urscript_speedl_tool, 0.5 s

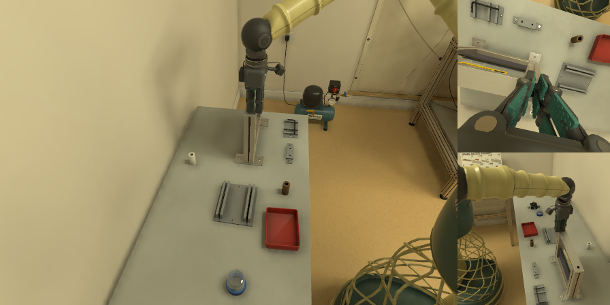R 67 540 753, 1 100 0, -23 0 -97, 8. Base. Camera 799, -2 71 71, 100 3 0

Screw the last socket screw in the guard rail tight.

speedl(in_tool([-0.013, 0.026, -0.002, 0.00, -0.01, 2.07]), a=5)
rq_move(255)
set_base([0.000, 0.000, 0.000])
